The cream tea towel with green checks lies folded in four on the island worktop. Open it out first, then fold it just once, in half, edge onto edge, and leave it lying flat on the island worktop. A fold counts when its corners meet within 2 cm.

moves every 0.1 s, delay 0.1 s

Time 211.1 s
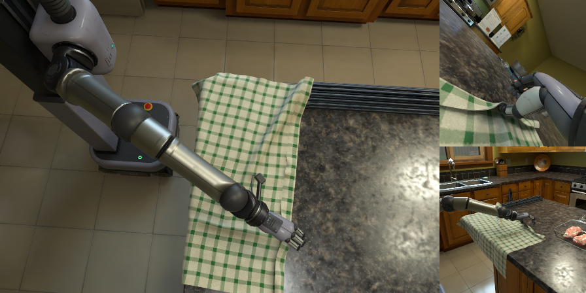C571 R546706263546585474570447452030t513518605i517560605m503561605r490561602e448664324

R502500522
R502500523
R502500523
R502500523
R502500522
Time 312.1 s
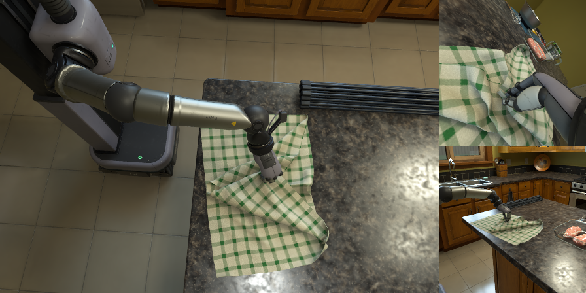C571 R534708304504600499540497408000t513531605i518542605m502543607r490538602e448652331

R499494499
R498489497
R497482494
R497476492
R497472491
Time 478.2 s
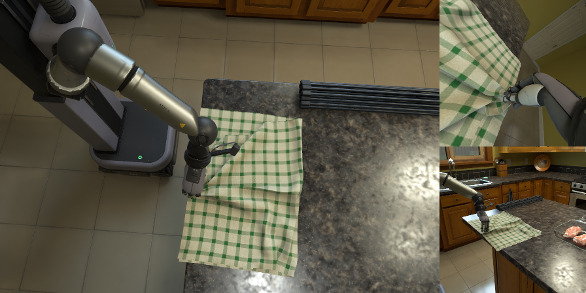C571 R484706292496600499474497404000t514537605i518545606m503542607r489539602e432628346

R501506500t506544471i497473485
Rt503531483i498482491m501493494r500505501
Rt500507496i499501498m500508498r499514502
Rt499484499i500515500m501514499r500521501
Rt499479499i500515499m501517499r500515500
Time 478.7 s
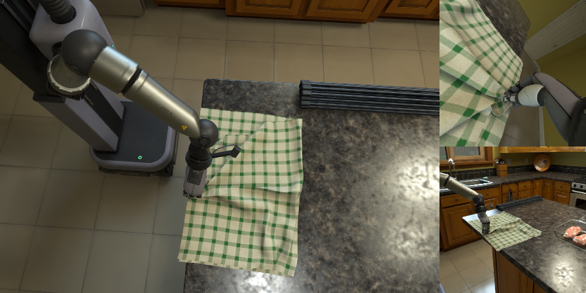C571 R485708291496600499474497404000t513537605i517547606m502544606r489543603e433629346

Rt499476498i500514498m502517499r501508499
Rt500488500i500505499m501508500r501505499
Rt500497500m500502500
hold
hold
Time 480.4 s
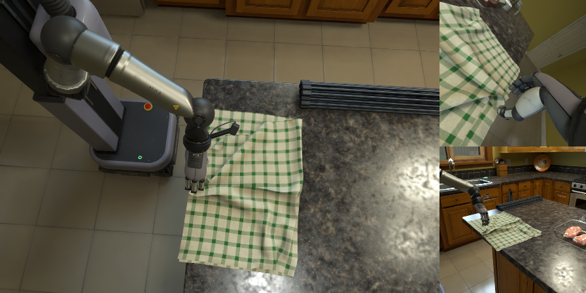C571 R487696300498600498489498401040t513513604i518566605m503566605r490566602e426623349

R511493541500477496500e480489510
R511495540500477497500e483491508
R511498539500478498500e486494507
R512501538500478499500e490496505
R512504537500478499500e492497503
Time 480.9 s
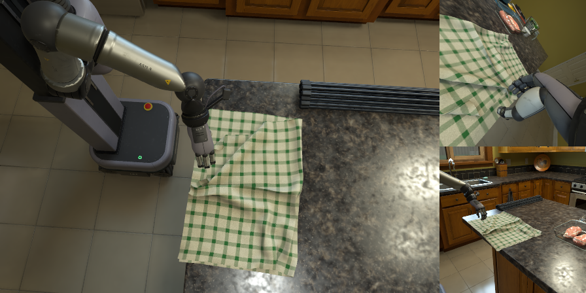C571 R492694316504600498521497402040t513513604i518566605m503566605r490566602e418619354

R512505534500478499500
R510506531500480500500
R508505525500484500500
R506503518500489500500
R504501511500493500500
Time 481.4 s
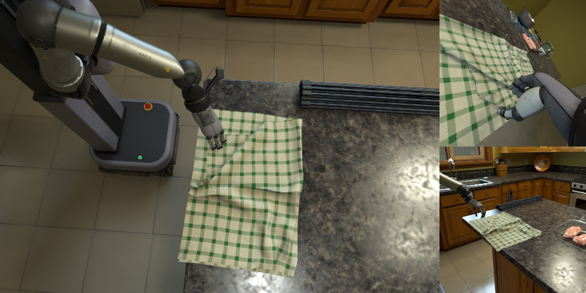C571 R497697329504600499548497412040t513513604i518566605m503566605r490566602e416618355

hold
hold
hold
R499501501500502500500t500496500i500504500m500504500r500504500
R499503500500505501500t500491500i500509500m500509500r500509500
R498505499499509502500
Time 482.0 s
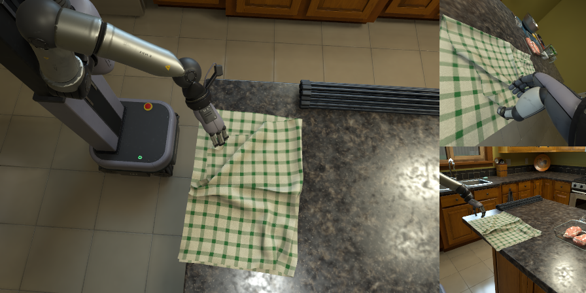C571 R497697330504600499551497414041t513512604i518566605m503566605r490567602e416618355

R498508498499513502500
R497510498498517503500
R497511498498519503500
R497512498498520504500e522508511
R497513498498519504500e522510508
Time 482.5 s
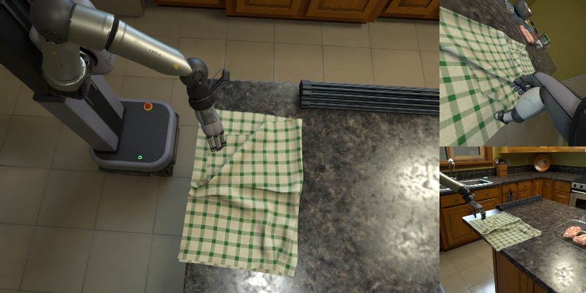C571 R496700329501600497534497406058t513504604i518574605m503574605r490575602e422620360

R498514498498515503500
R498515499498509502500
R499514500499505501500
R499513500
R499511500
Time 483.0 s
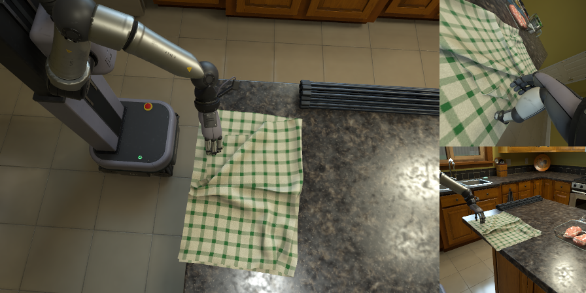C571 R495707328496600495516496401058t513504604i518574605m503575605r490575602e429623363

R499508500
R499505501
hold
hold
R500499501
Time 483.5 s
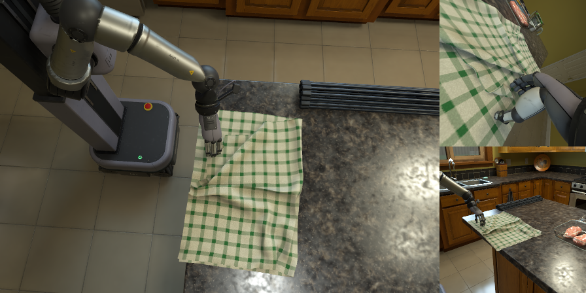C571 R495710328496600495515496401058t513504604i518574605m503575605r490575602e431624363

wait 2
Rt500507500i500494500m500495500r500495500
hold
R499500501m500495500r500495500
Rt500505500i500497500m500499500r500497500
Rt501515499i500492500m500496500
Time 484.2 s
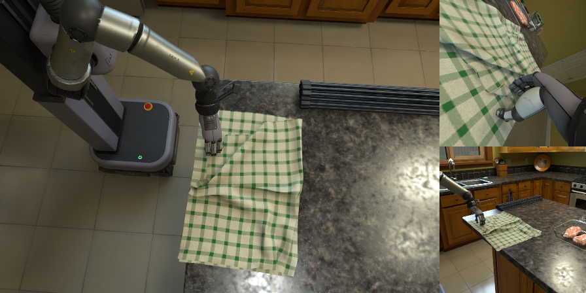C571 R495710328496600495515496401047t513510604i518569605m503570605r490570602e431624363

Rt500505500i500497500m500498500
Rt501514498i500491499m500494499r500493500
Rt499498500i500498500m500495500r500495500
Rr500495500
Rt500502500i500498500m500499500r500494500
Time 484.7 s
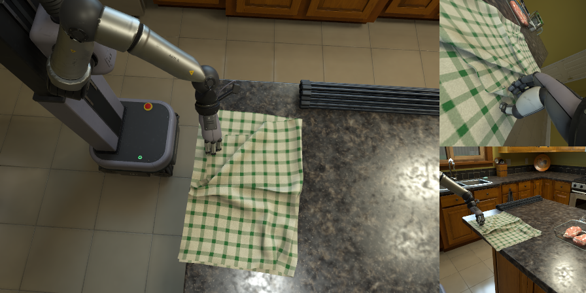C571 R495710328496600495515496401028t513522603i518561605m503565605r490564602e431624363

Rt501516496i500491498m500497499
Rt500502500i500496500m500495500r500495500
Rt500500501i500497501m500496501r500495500
Rt499495503i500499502m500497501
Rt500499501m500496500
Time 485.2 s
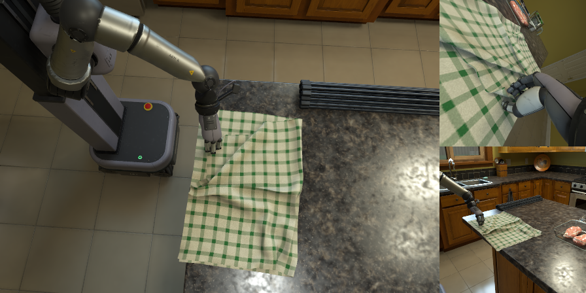C571 R495710328496600495515496401020t513525603i518556605m503559605r490558602e431624363

Rt501510497i500493498m500496499r500496500
Rt503526490i499485494m500491497r500495500
Rt500499500i500501499m500498500r500501500
Rt499496503i500500502m500497501r500495500
Rt499488504i501506502m500498502r500495500
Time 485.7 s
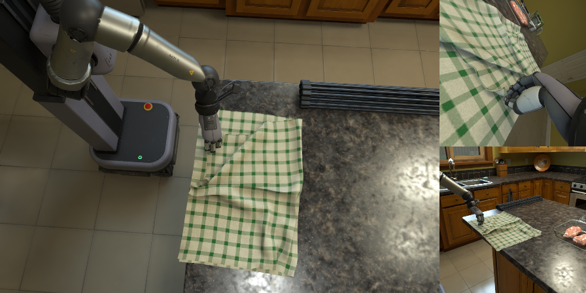C571 R495710328496600495515496401002t514536601i517548603m503552604r490552602e431624363

Ri500504501m500496501r500495500
Rm500495500r500494500
Rm500494500r500495500
Rm500494500r500495500
Rm500494500r500494500
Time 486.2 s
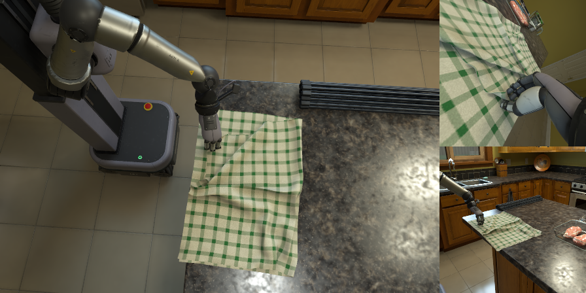C571 R495710328496600495515496401014t513524605i517555605m503548606r490545603e431624363

Rm500494500r500494500
Rm500494500
Rt500510497i500495499m500497498r500502499
Rt502526490i500486495m501494495
Rt505538480i499478491m501491493
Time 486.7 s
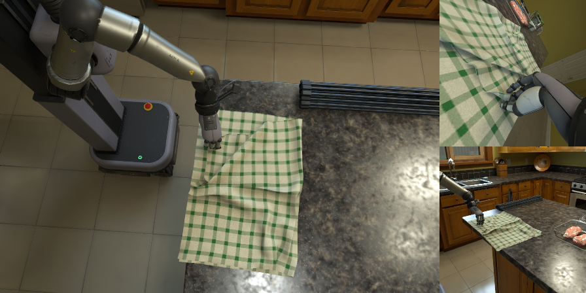C571 R495710328496600495515496401009t513525605i517555605m503539606r489539602e431624363

Rt505534479i499480491m501490494
Rt505527482
Rt505526483r500499500
Ri499480491m501495498r500498500
Rr500497500
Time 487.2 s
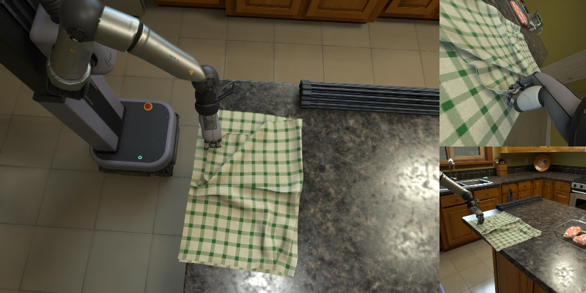C571 R495710328496600495515496401000t514544598i519549604m504532600r489542602e431624363

hold
Rt504522485i498478490m500496499r500498500
Rm500497498r500498500
Rt504523484m500497498e500500495
Ri498477489e498500482
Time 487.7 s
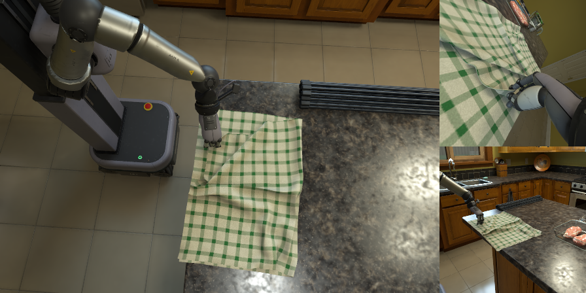C571 R495710328496600495515496401000t513545599i518549605m504530600r489539602e431624363

Re497501467
Rt505523483e496504456
Re496508451
Re496513449
Re497517449
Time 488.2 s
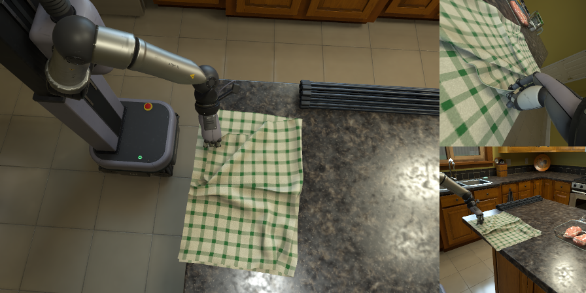C571 R495710328495600495515496401000t514545599i519549605m504529600r489538602e430625351

Re498522449
Re499526451
R500498501499500499500e499522463
R499496503498500498500e498512480
R498492506495500496500
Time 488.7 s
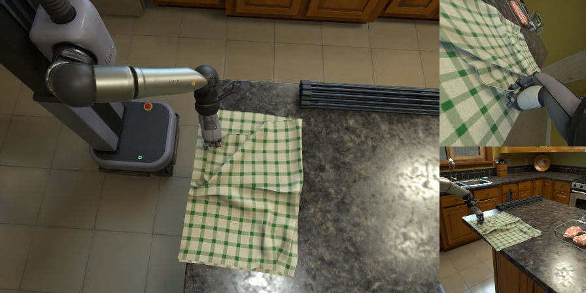C571 R495710328496600495515496401000t514545599i519549605m504529600r489538602e429633331

R497487510493500494500
R495484513490500492500
R493484516488500490500t504524483
R492486518487500489500
R492489520487500488500
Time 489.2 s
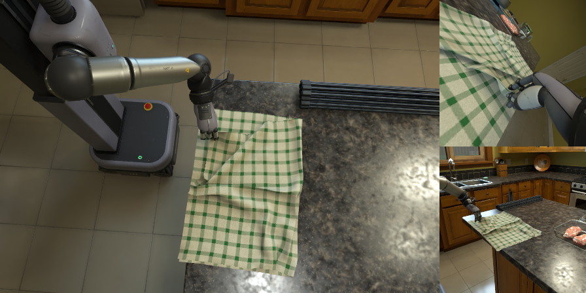C571 R494705332506598483514482403000t514545599i519548605m504529600r489538602e427631333

R491493522486500488500e502489524
R491496522486500488500
R490499523486500488500t505524482
R491503523486500488500
R491506523486500488500
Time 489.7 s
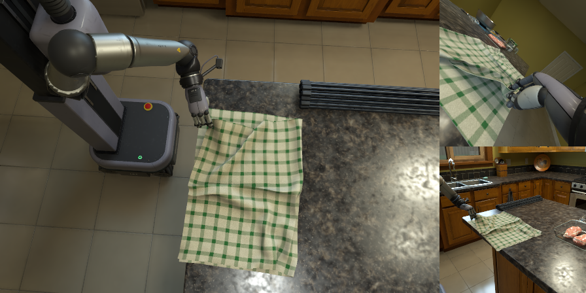C571 R491702340523591464509461408000t514545600i519548605m504529600r489538602e428626344

R492508522487500489500
R493508519489500491500
R494506514492500493500
R496504509495500495500
hold
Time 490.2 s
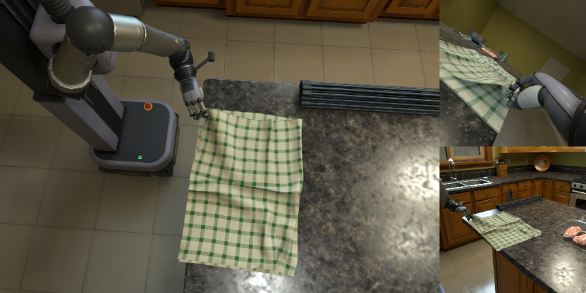C571 R488705347535580450503446416000t513546599i519548605m504530600r489538602e434627358

hold
hold
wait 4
R499500502499500500500
R499501503
R498502506498500499500
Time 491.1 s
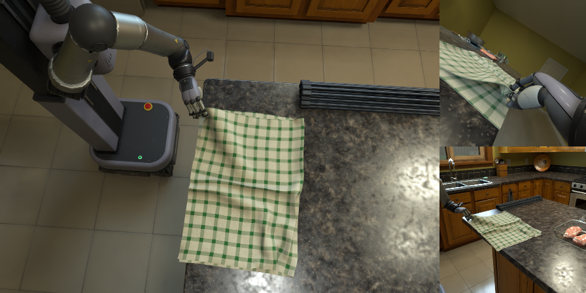C571 R488705348536578449502445417000t513547599i519547605m504530600r489538602e435627360

R497504508498500498500
R496506509498500499500e496497539
R496506507498500499500e485495566
R497504504e482496565
R498502503e487500544
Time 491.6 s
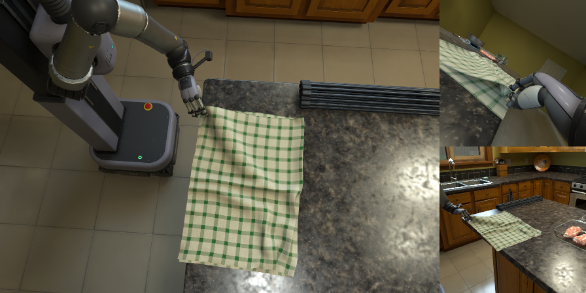C571 R487708350537576447502443418000t513547599i519547605m504530600r489538602e435627371

R499501501500501499500
hold
hold
hold
Rt505522484
R499499500t505518487i497481490m500499499r500501500
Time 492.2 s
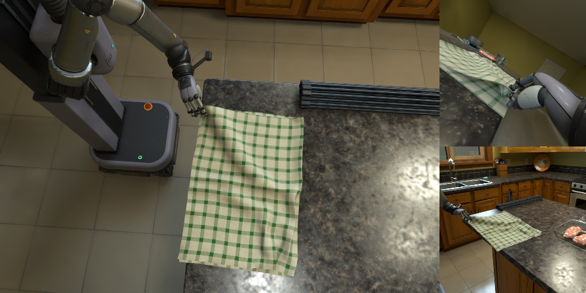C571 R487708351537576447500442418000t513547599i519547605m504530600r489538602e432627382

R499498500t502505497i498489496m499507503r500505501e501499492
R499497500t501482505i498504500m499519505r499513501e502498488
R500497500t500476506i498508501m499522505r500514500e503498486
Rt501472505i498509500e502499490
R500498501t499473504i498506500m499514504r501508500
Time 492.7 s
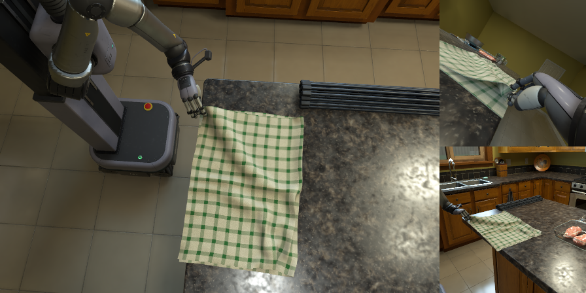C571 R487708350537576447500442418000t514541601i518552605m504538601r489548602e432626379

Rt500492501i500502500m500507501
Rt500501500r500503500
hold
hold
Ri500499500
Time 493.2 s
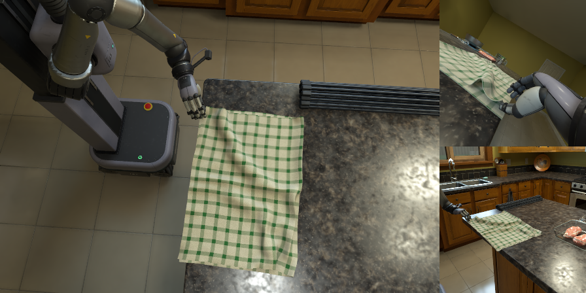C571 R487707351537576447500442418022t513521604i517556605m503555605r490556602e432626378

hold
hold
R498500501
R496499502
R493498504e492497511
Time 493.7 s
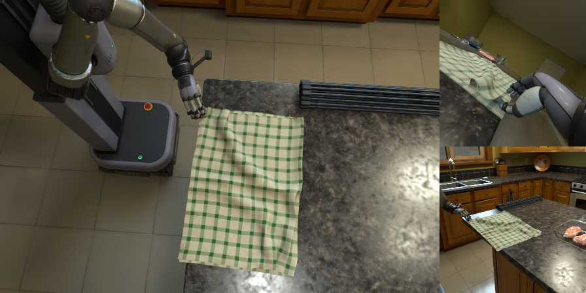C571 R487707351537576447500442418020t513522604i517555605m503555605r489556602e432626378

R490497505e487496519
R488497507e485496521
R488498507e486497518
R490498505e489498512
R492498504e492498508
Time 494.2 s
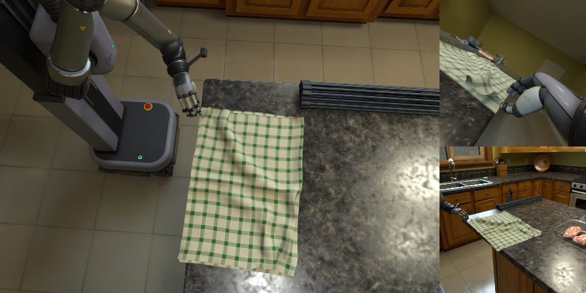C571 R483707353537576447500442418020t513522604i517555605m503555605r489556602e428625384

Re495499504
hold
hold
hold
R500497496t500493500i500508500m500508500r500508500e500497493
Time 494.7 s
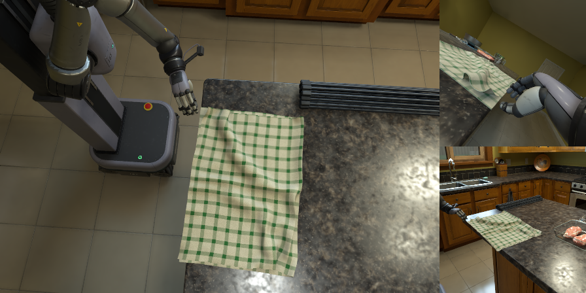C571 R481706353537576447500442418020t513522604i517555605m503555605r489556602e426625386

R500494493t500490500i500511500m500511500r500511500e499495488
R499494493m500510500e499496488
hold
hold
R500500500
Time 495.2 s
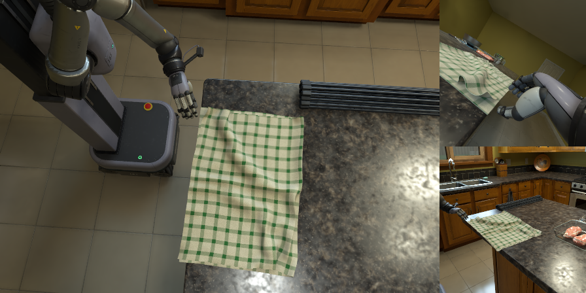C571 R481705351537576447500442418040t513513604i517566605m503566606r489567602e425623382

R501500501500498501500
R502500501500496502500e502498490
R504499503500492504500e503497481
R505499504499489506500e504496475
R507499505499487507500e500496478
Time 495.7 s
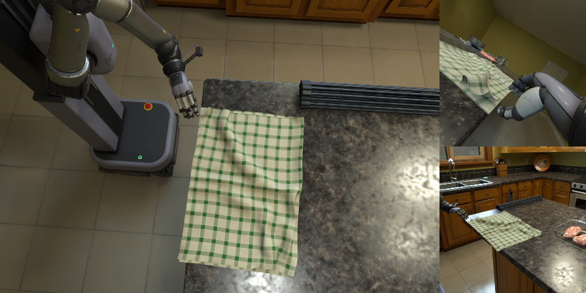C571 R482705352538577449507442419041t513512604i517566605m503566606r489567602e426623380

R508499506499486507500e496496484
R508499507499485508500e493496488
R508499506499485508500e493495490
R510500504498486509500
R513501502497488510500
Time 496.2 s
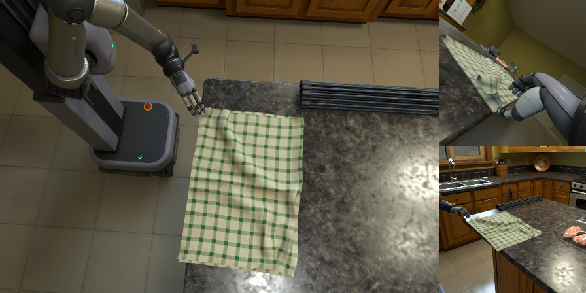C571 R485705354539581455529443423041t513512604i517566605m503566606r489567602e425621373

R515502500495491512500
R516502497494494512500
R515502494495496509500
R513502492
R511501491
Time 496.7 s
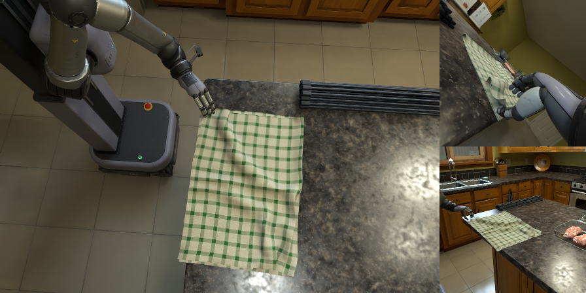C571 R491706353532583454546444431041t513512604i517566605m503566606r489567602e426622371

R509501491
R506500493
R504500495
hold
R501500499
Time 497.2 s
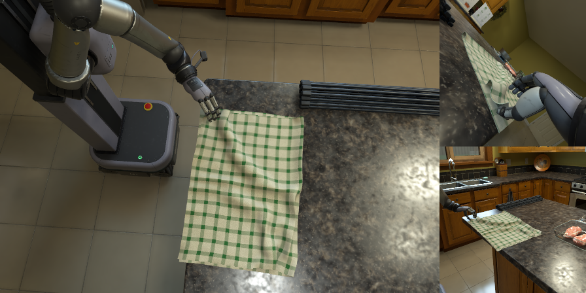C571 R494706350531583454547444431041t513512604i517566605m503566606r489567602e428622370

hold
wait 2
R499499501t500504500i500498500m500499500r500494500
R499500502500501500500t500513498i500493499m500496499
R498500503t500503500i500499500m500499500r500494500
R498501503t501514498i500492499m500495499r500496500
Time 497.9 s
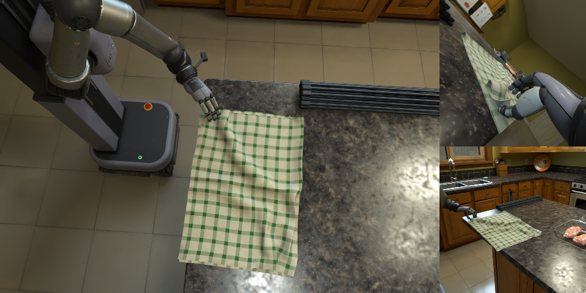C571 R494706350531583454546444431032t513519604i517563605m503564605r489562602e428623370

R498502504t500499501i500498500m500497500
R498502504t500502501i500496500m500495500r500496500
R498502504i500497500m500496500
R498502503t499503500m500496500r500495500
R498502503i500496500m500495500
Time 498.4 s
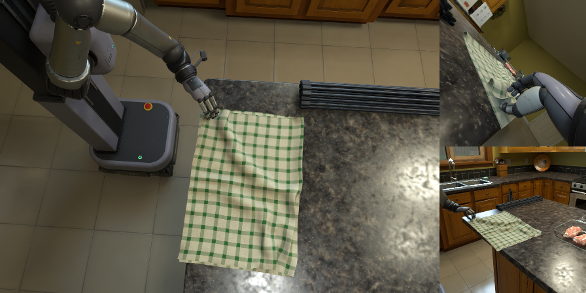C571 R493707351531583454546444431024t513522605i517558605m503559605r489557602e429623371

R498502503t500505500r500495500
R498501503i500497500m500495500
R498501503t500504500i500496500m500495500r500495500
R497501503t500504500m500495500
R497502503t500504500i500496500m500495500r500495500
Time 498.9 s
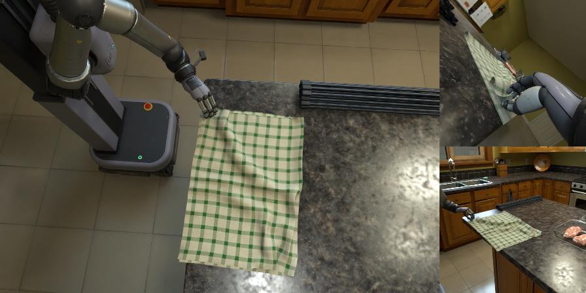C571 R493708352531583454546444431013t513527605i517553605m503552605r489551602e429623371

R498502503t500504500i500496500m500495500r500495500
R498502503t500504500i500496500m500495500r500495500
R499501503t500505500i500496500m500495500r500495500
Rt500505500i500496500m500495500r500494500
Rt500505500i500496500m500495500r500494500
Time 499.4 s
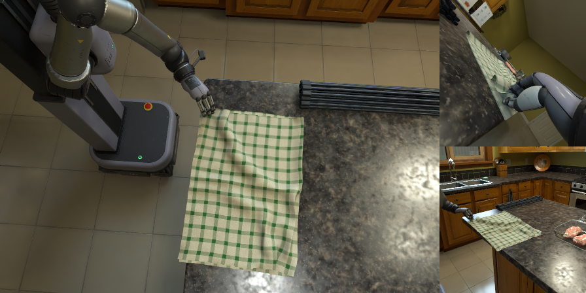C571 R492709353531583454546444431000t513533605i517547605m503545605r489544602e429623372

Rt500506500i500495500m500494500
Rt500507499i500494500m500494499
Rt500505499i500494499
Rt500504498i500492498
Rt502524492i499489496m501491496
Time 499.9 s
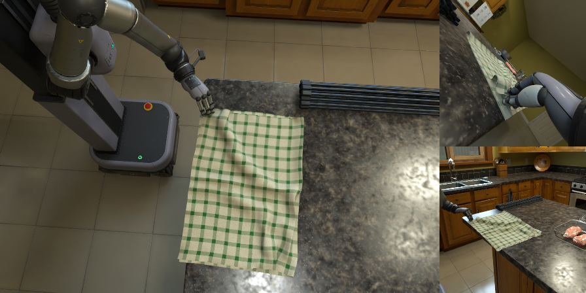C571 R492709353531583454546444431000t512532606i518544606m503543607r489538602e430623372

Rt505539481i498482491m502487493
Rt508549469i497475486m503484490
Rm503483489
hold
hold
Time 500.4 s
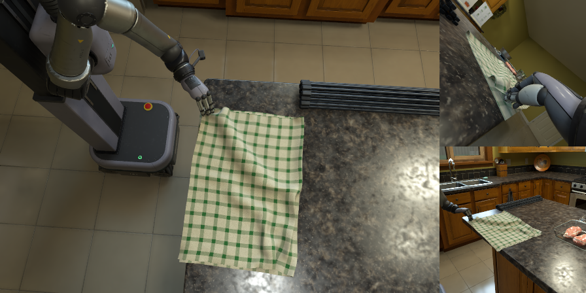C571 R492709353531583454546444431000t514540605i518545606m503542607r489538602e430623372

Rt506541471i497472485m502485491
hold
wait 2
R499500501498500499500
R498500501496500498500e505503504
R496501502493501496500e510507505
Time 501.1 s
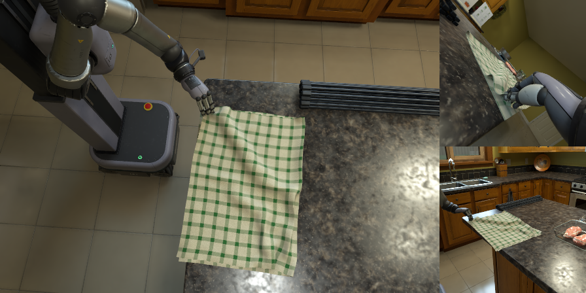C571 R492709353531583453546444431000t515540605i518546606m503540606r489538602e430624372

R495501503490502494500e515510504
R494502503487502493500e519514505
R494501503486502492500e522517506
R493502504485502492500e524519507
R492502503485503492500e525521508
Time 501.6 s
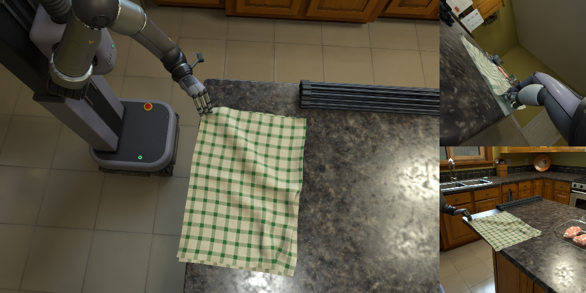C571 R490709353536573441540431439000t515540605i518546606m503540606r489538602e436628374

R492503504485503492500e523522514
R492503504485504492500e519523520
R492504504485504492500e517523522
R493503503486504493500e516523517
R495503502489503494500e513519511
